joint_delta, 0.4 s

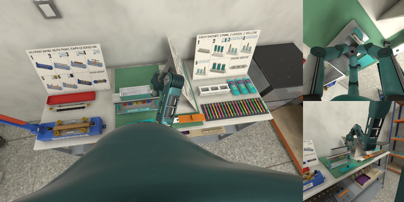R joints 23 14 111 31 -86 151, 498 -89 165, 13 11 -99, -94 -29 -16, 17, tips 0 -21 151, 14 8 149, -11 6 149. Torso joints 748. Base. Head -7 62. Camera 93 -7 824, 47 -6 -88, -12 -99 0

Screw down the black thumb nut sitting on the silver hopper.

R532555415641393313502t500499500i501500500m499500500 B500500500
